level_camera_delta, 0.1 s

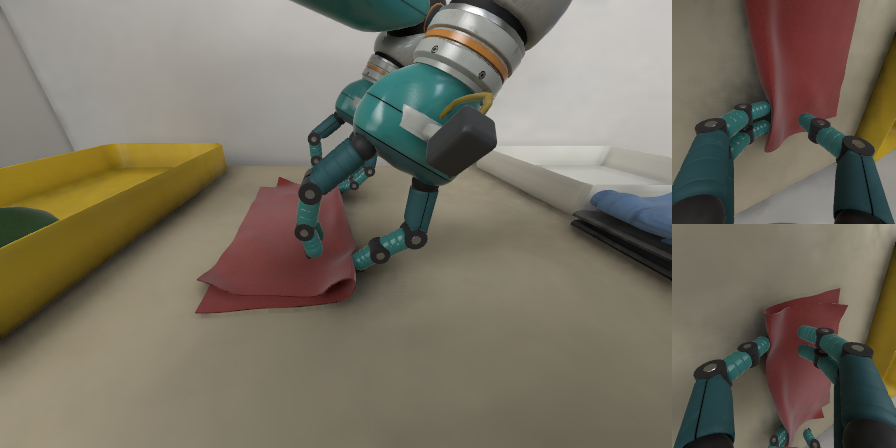R 4 124 185, -48 88 0, -88 -48 0, 32, tips 0 -25 145, 12 24 147, -12 24 147. L -8 122 394, -47 88 0, -88 -47 0, 32, tips 0 25 145, 12 -24 147, -12 -24 146. Base. Head 0 29. Camera 159, 0 48 88, 100 0 0

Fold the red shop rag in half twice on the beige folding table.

R502498500500501499501t500500500i500501500m500500500 L502498500500500500501t500500500m500499500 E500500
